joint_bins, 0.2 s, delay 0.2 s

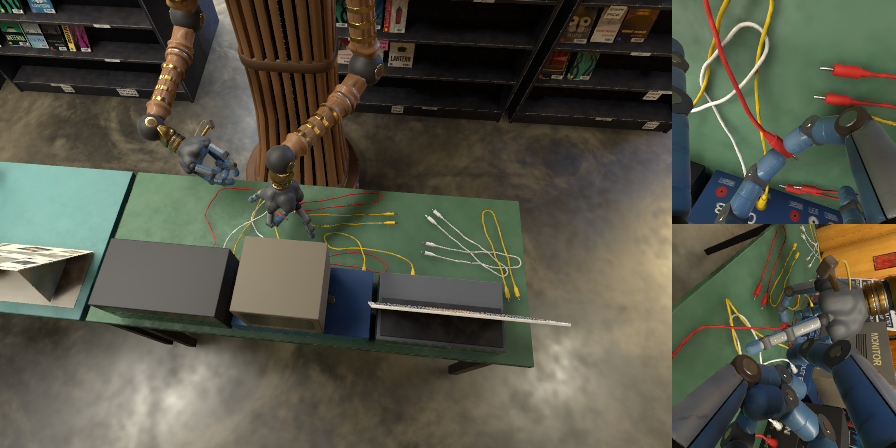R joints -22 -21 27 104 76 -74 -30, 466 -95 945, 30 87 -40, 87 -7 49, 0, tips 0 17 153, 17 0 179, 0 -24 111, -17 0 179. L joints 72 12 -101 98 11 -85 6, 555 74 851, 17 -9 -98, -89 42 -19, 6, tips 0 13 161, 129 0 171, -1 -12 160, -116 0 177. Torso joints 588. Base. Camera 1104 346 2061, -41 -7 -91, -11 99 -3

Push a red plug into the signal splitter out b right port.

127 130 123 124 126 134 128 0 128 128 129 128 128 128 128 128 128 128 128 128 140 143 105 137 134 149 126 0 128 128 128 128 128 128 128 128 128 128 128 128 128 128 128 128
